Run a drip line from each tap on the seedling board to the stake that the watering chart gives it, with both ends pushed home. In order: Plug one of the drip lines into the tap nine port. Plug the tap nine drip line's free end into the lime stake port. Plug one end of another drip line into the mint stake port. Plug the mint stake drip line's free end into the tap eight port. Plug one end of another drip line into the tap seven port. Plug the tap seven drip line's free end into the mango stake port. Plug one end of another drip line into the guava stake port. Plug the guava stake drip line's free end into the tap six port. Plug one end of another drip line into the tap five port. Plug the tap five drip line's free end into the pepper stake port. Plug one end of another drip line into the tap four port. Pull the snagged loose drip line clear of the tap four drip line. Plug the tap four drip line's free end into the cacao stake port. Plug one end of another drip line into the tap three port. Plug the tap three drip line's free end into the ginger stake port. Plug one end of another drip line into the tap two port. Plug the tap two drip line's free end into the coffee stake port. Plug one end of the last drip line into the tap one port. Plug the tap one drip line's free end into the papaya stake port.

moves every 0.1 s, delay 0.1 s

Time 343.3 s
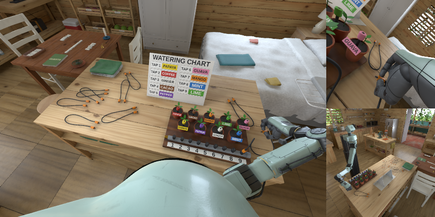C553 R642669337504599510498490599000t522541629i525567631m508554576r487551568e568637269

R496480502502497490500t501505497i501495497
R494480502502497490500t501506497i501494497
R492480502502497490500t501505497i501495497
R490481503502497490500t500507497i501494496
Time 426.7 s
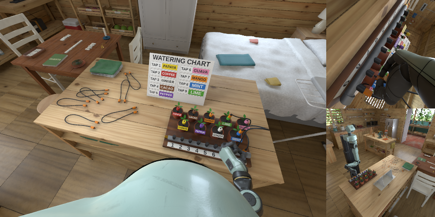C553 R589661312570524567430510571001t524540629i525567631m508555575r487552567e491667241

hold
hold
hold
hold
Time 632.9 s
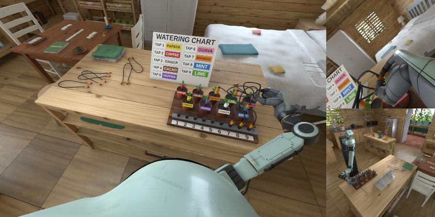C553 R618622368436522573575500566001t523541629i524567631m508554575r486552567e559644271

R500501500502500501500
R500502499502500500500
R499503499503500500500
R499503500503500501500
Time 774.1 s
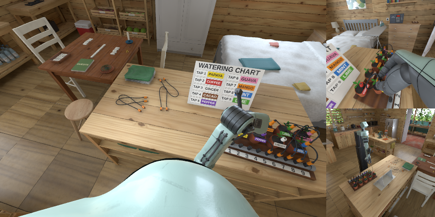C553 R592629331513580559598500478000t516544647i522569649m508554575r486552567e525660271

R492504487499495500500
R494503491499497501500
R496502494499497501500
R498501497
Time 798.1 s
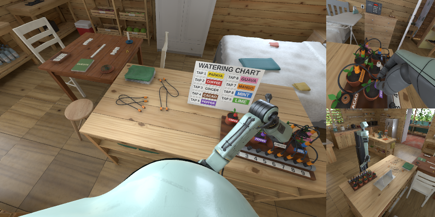C553 R632651326522592534583501444000t516544647i522569649m508554575r486552567e540652277

R500503500
R501504500
hold
R500504500
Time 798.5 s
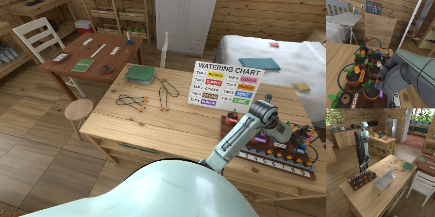C553 R632651326522592534583501444000t516544647i522568649m508554575r486552567e540653277

R500500500
hold
hold
hold
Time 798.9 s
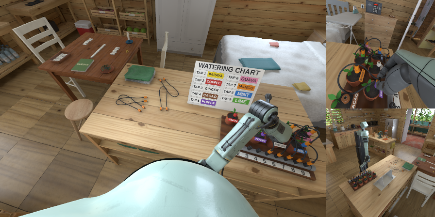C553 R632651326521592534583501444000t516544647i522569649m508554575r486552567e540653277

hold
hold
R501500500
hold
R501500501
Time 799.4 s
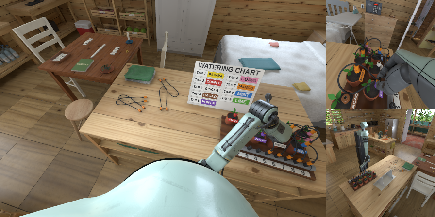C553 R632651326521592534583501444000t516544647i522568649m508554575r486552567e540653277

R501501501
hold
hold
hold
R501502500
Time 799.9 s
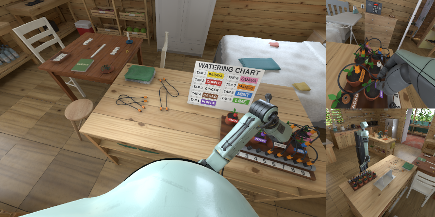C553 R632651326521592534583501444000t516544647i522569649m508554575r486552567e540652278

R500503500
R500503500
hold
R501504501
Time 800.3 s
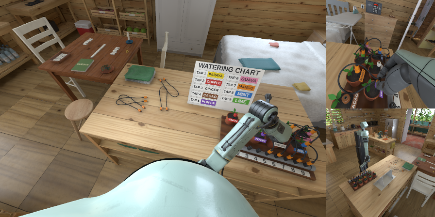C553 R632651326522592534583501444000t516544647i522568649m508554575r486552567e540653277

hold
R500505500
hold
R501500501
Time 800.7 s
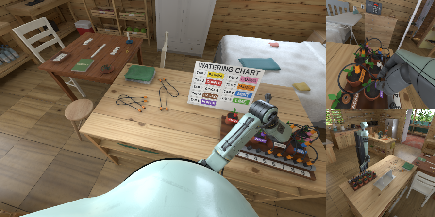C553 R632651326522591534583501444000t516544647i522568649m508554575r486552567e540653277

R501500501
hold
hold
hold
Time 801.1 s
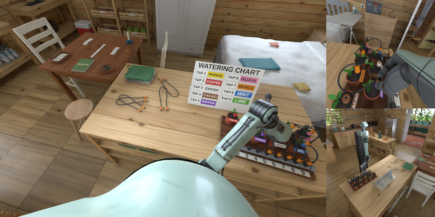C553 R632651326521592534583501444000t516544647i522569649m508554575r486552567e540652277

hold
Rt506525490i504474489
R500503500t507530487i506469485
R501506500t507531487i505468485
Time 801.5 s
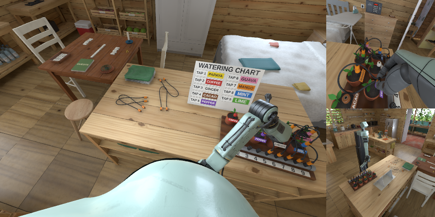C553 R632651326521592534583501444000t516544647i524568650m508554575r486552567e540652278

R501508500i504468484
R501510499
R501511499t508532486
R501510500
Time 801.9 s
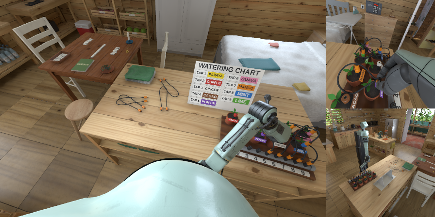C553 R632652326522591534583501444000t516544647i523568650m508554575r486552567e540653277

R501510500
R501511500
R501512500
hold
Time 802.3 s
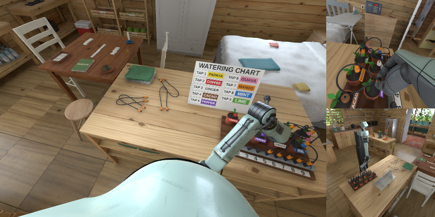C553 R632653327522591535583501444000t516544647i523568650m508554575r486552567e540653277

R501513500
hold
R502514500
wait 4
R502511500t507530488i504471486m500500501r500500501
R502509501t506516494i502485493m500498504r500498505
R502508501t504498500i499502499m500499510r500497508
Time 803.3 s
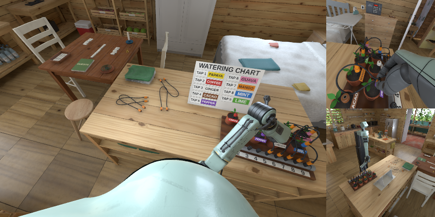C553 R632653326522591535583501444000t516544647i523567649m508554575r486552567e540653277

R501506501t504491501i498510501m500501510r500499507
R501504500t503491501i497511501m500500508r500499507
Rt502492501i497510501m500500503r500499505
Rt500497501m499500502
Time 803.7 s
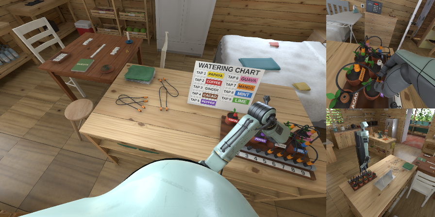C553 R632654326521592534583501444008t519537648i522575650m508553586r487549576e539653276

R499499499m499500502
R499499499t500501500
R497498499i499501500
R495494498i499500500
